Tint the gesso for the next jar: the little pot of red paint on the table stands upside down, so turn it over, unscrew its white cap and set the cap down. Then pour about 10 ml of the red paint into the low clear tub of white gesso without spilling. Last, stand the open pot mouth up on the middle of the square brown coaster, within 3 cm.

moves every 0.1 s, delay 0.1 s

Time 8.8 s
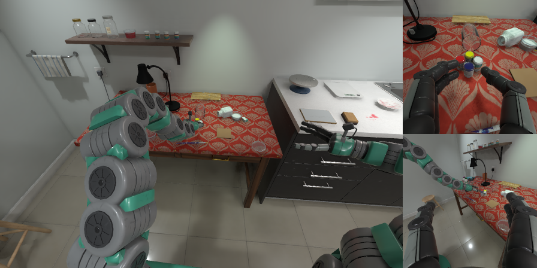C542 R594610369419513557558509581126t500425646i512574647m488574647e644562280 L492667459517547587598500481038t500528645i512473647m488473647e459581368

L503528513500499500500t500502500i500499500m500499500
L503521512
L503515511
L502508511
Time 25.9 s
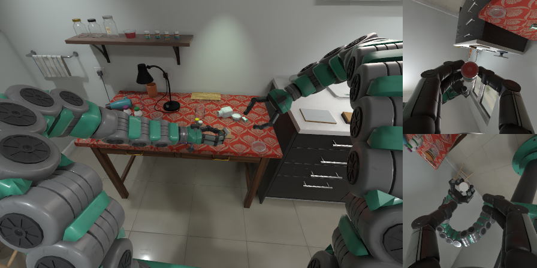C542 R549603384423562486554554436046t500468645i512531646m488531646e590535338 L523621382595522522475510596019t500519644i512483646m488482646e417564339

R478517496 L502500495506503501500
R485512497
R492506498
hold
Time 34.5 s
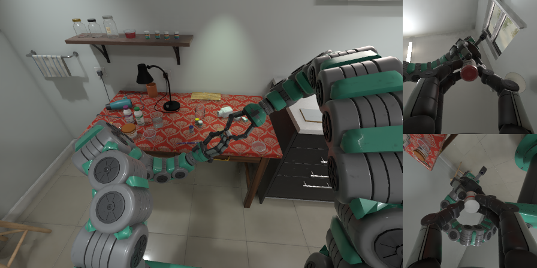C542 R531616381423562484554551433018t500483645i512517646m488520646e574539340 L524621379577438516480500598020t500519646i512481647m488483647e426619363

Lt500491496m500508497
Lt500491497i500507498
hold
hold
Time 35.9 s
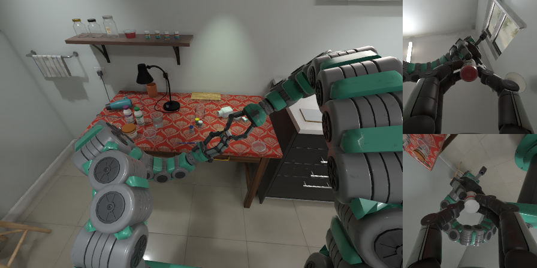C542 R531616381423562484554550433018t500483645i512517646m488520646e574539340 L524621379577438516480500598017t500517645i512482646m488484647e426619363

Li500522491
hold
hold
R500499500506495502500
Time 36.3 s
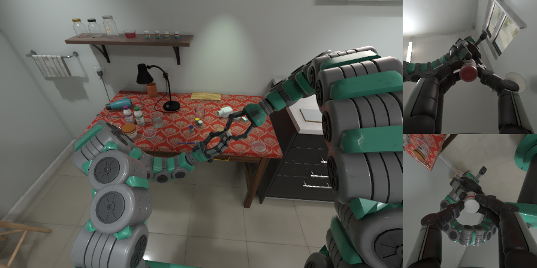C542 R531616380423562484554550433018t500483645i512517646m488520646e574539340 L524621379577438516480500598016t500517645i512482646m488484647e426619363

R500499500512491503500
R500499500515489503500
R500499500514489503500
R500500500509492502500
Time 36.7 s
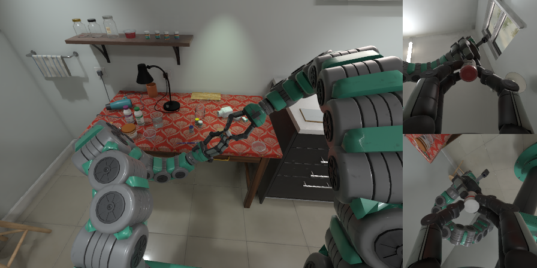C542 R530616380423562485560562449018t500483645i512517646m488519646e574539339 L524621379577438516480500598016t500517645i512482646m488485647e426619363

R500500500
hold
hold
R500500500504498501500
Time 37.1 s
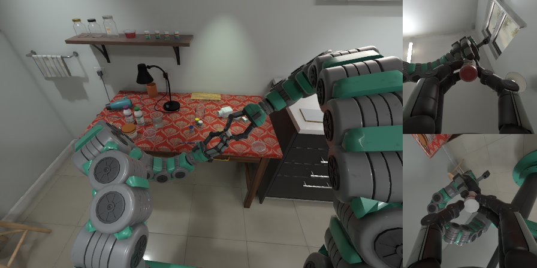C542 R530616380423562484561565455019t500483645i512517646m488519646e575539340 L524621379577438516479499598016t500517644i512482646m488485647e426619363

R500500500506495501500
R500499500505496501500
hold
hold
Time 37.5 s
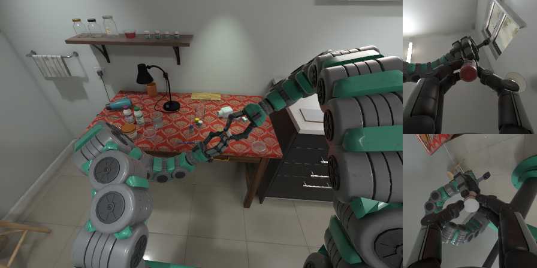C542 R530616380423562484562568461019t500483645i512518646m488519646e575538340 L524621379577438516479499598016t500517644i512482646m488485647e426619363

R500500501
R500500501501499501500
R500500500504497501500
R500499500506495501500
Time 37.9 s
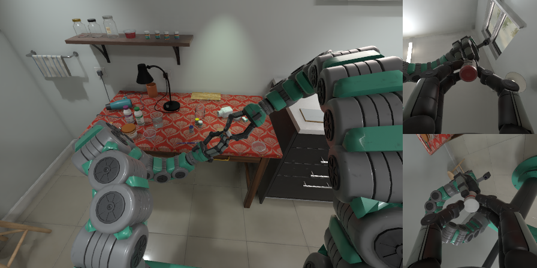C542 R530616380423561484562568462019t500483645i512518646m488519646e575539340 L524621379577438516479499598016t500517644i512482646m488485647e426619363

R500499500505496501500
hold
hold
R500499501504497501500
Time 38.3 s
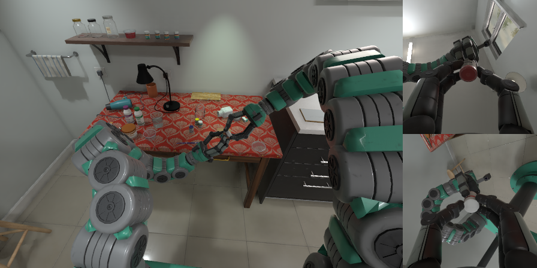C542 R530616380423562484563570467019t500483645i512518646m488519646e575538339 L524621379577438516479499598016t500517644i512482646m488485647e426619363

R500499501506495502500
R500500500505496501500
hold
R500499500m500476490
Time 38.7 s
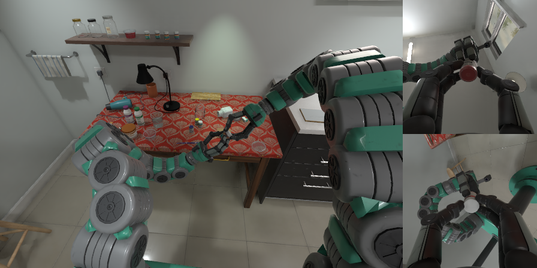C542 R530616380423562484564572474018t500483645i512518646m488519646e575538340 L524621379577438516479499598016t500516644i512482646m488485647e426619363

hold
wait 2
R500500500504497502500
R500499500507495502500
hold
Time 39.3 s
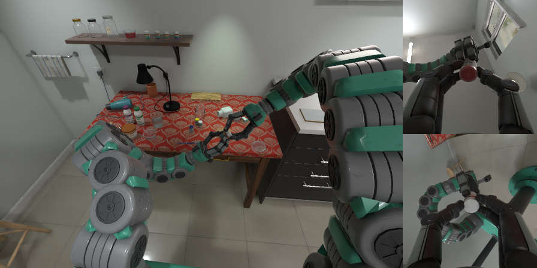C542 R530616380423562484564573476018t500483645i512518646m488519646e575538339 L524621379577438516479499598016t500516644i512482646m488485647e426619363

R500499501503498501500
Lt500474487i500523490m500523489
hold
hold
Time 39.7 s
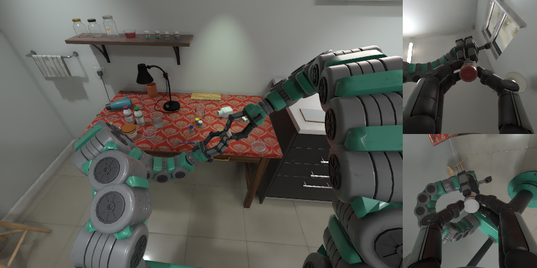C542 R530616380423562484563575480018t500483645i512517646m488519646e575538339 L524621379577438516479499598016t500517644i512482646m488485647e426619363

R500500500504497501500
R500499500506495501500
R500499500505495501500
hold
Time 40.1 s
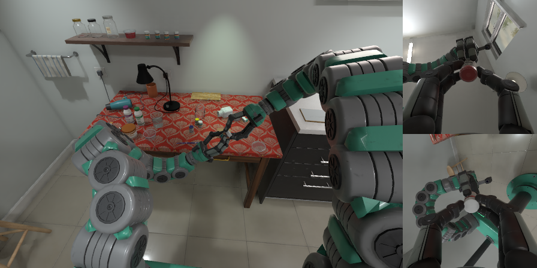C542 R530616380423562484564576485018t500483645i512517646m488519646e575538339 L524621379577438516479499598016t500517645i512483646m488485647e426619363

R500500500502499501500
hold
hold
R500499501504497501500
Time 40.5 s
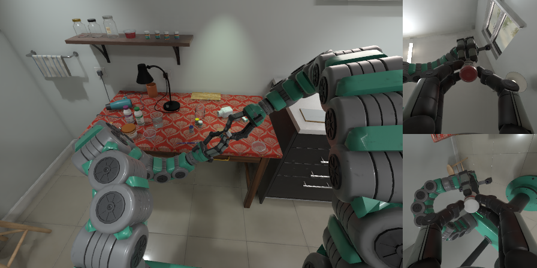C542 R530616380423562484563576487018t500483645i512517646m488519646e575538339 L524621379577438516479499598016t500517645i512483646m488485647e426619363

R500499500507495501500
R500500500506495501500
hold
hold
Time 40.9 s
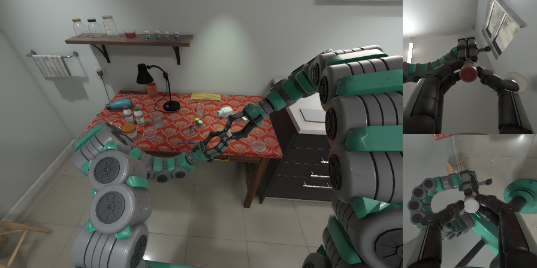C542 R530616380423562484563577494018t500483645i512517646m488519646e575538339 L524621379577438516479499598016t500517645i512483646m488484647e426619363

hold
R501499500504497501500
R501499500507495502500
R500499500506495502500
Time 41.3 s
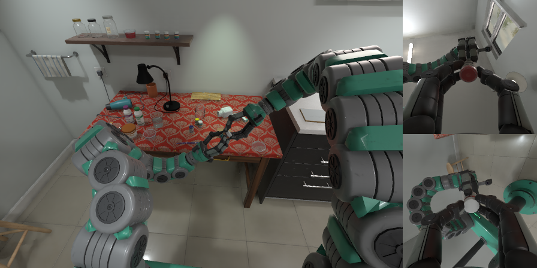C542 R530616380423562484563577495018t500483645i512517646m488519646e575538339 L524621379577438516479499598016t500517645i512483646m488484647e426619363

hold
R500500501
hold
hold
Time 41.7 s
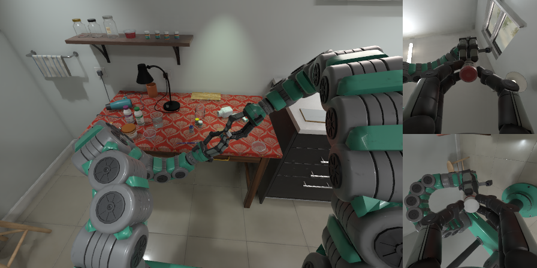C542 R530616380423561484562578500018t500483645i512517646m488518646e576538340 L524621379577438516479499598016t500517645i512483646m488484647e426619363

R500499500505497501500
R500499500507495501500
R500500500506495501500
Ri500477490
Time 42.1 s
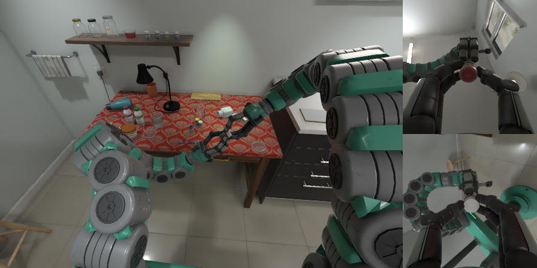C542 R530615380423562484562578506018t500483645i512518646m488518646e575538339 L524621379577438516479499598016t500517645i512483646m488484647e426619363

hold
Li500520491m500525488
R501500501502499501500
R501500501504497501500
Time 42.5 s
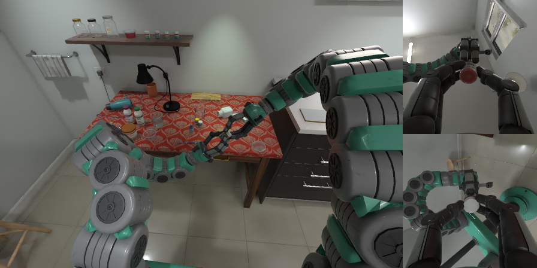C542 R530615380423561484561579508018t500483645i512517646m488518646e576538339 L524621379577438516479499598016t500517645i512485645m488483647e426619363

R501500500506495501500
R501500500505496501500
hold
Li500517492m500527487
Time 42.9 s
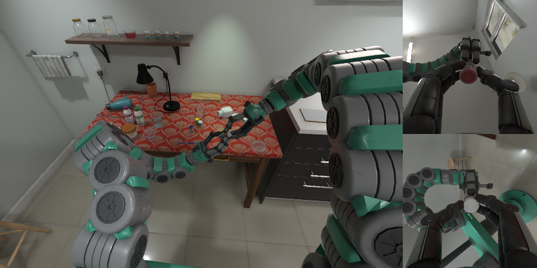C542 R530615380422561484559579515018t500483645i512517646m488518646e576538340 L524621379577439516479499598016t500517645i512486645m488483647e427619363

hold
R501500501500500499500
R501500501496504498500
R501500501491508498500
R501500501489509497500
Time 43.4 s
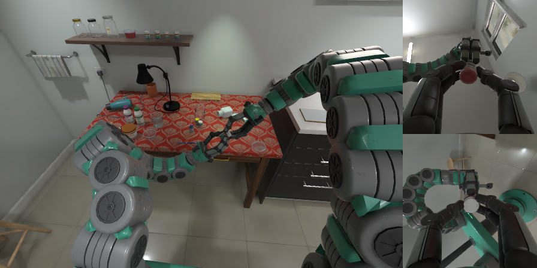C542 R530615380423561484560579511018t500483645i512517646m488518646e576538339 L524621379577438516479499598016t500517645i512486645m488483647e427619363

R502501501489509497500
R501500500493506498500
R501500500
hold
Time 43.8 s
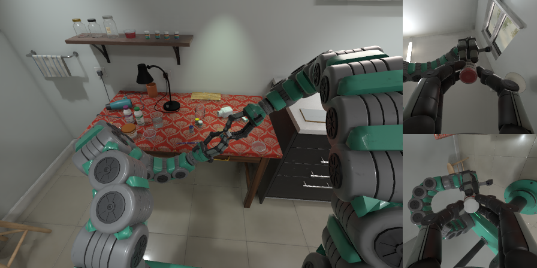C542 R530615380423561484563577493018t500483645i512517646m488519646e576538339 L524621379577438516480500598016t500517645i512485645m488483647e427619363

hold
R503503501
R505505501
R505505501
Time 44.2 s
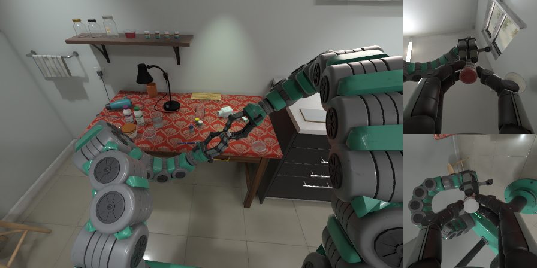C542 R530616380423561484563577493018t500482645i512516646m488518646e576538340 L524621379577439516480500598016t500517645i512485645m488483647e427619363

Ri500480491m500478490
hold
hold
R500498500
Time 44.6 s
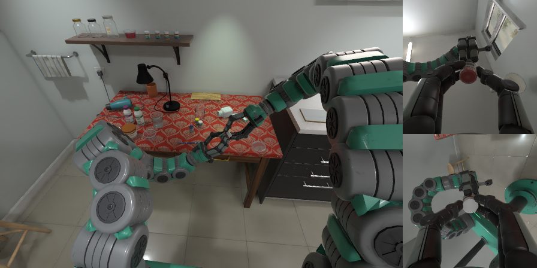C542 R531616380422561484562578493018t500481645i512515646m488517646e577539340 L525621379577439516480500598016t500517645i512485645m488483647e427619363

R497495499
R497495499
Li500517493
hold
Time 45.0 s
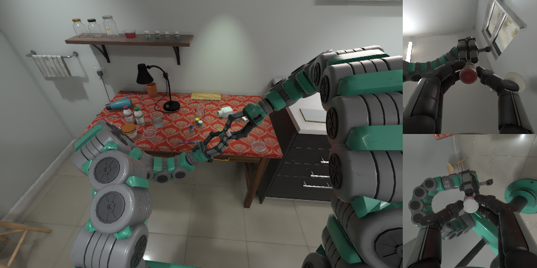C542 R530615380423561484563577492018t500482645i512516646m488518646e575538339 L524621379577438516480500598016t500517645i512485645m488483647e426619363

hold
Lt500486494i500509497m500515494
Lt500501500i500501500m500501500
Li500499500m500499500
Lt500501500i500498500m500499500
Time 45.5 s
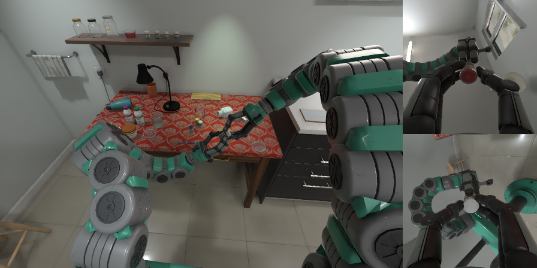C542 R530615380423562484563577493018t500482645i512516646m488518646e575538339 L524621379577438516480500598018t500518645i512485646m488482647e426619363

Lt500501500i500498500m500498500
Lt500502500i500497500m500498500
Rt500525488i500481492m500479491 Lt500508500i500491500m500491499
Rt500519492i500486494m500484494 Lt500508500m500491499
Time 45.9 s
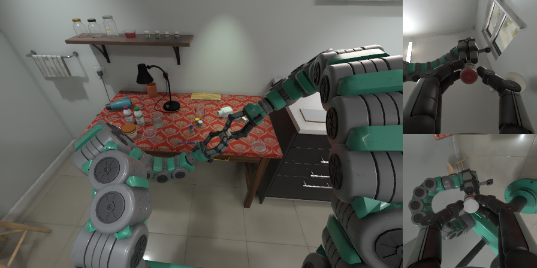C542 R530615380423562484563577492018t500482645i512516646m488518646e575538339 L524621379577438516480500598024t500521645i512482646m488479647e426619363

Lt500506500i500493501m500494499
Lt500502500m500499500
Ri500485494
hold
hold
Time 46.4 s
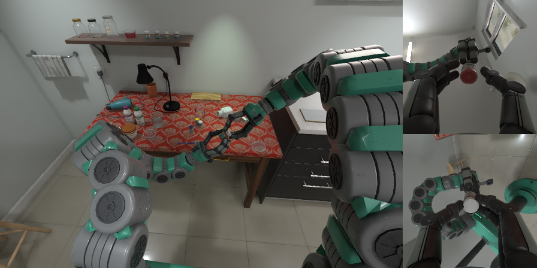C542 R530615380423562484563577492019t500482645i512517646m488518646e575538339 L524621379577438516480500598038t500528645i512474647m488473647e426619363

hold
R500500500497503499500 L499499500
R500500500492507498500 L498497500
R501500500488509498500 L498496500
R501501501487510498500
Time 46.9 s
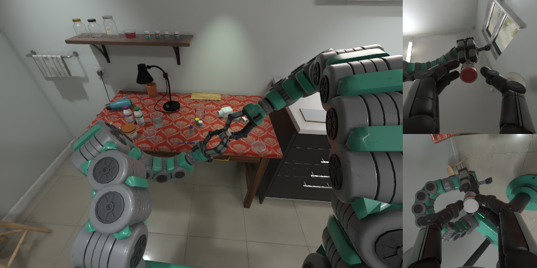C542 R530615380423562485564575483019t500482645i512517646m488518646e575537339 L524620379577438516480500598038t500528645i512474647m488473647e426619363

R500501501487510497500
R500500500487510497500
R500499500487510497500
R500500500487511498500e496501499
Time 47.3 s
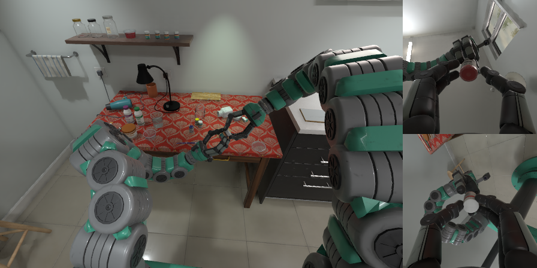C542 R530615380423562484562567459019t500482645i512517646m488518646e575538339 L524620379577438516480500598038t500528645i512474647m488473647e425618362

R500500500488510498500
R501500500487510497500
R500500500487510497500
R500500500487510497500
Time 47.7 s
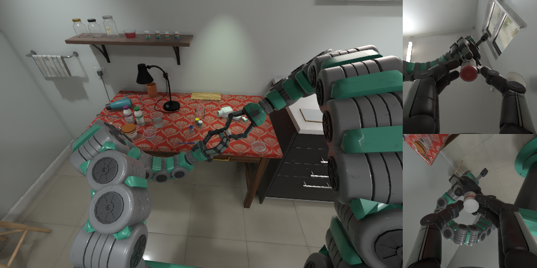C542 R530615380423562484557555439019t500482645i512517646m488518646e574538339 L524620379577438516480500598038t500528645i512474647m488473647e426618362

R500500500490508498500
hold
hold
R500500500500500500500
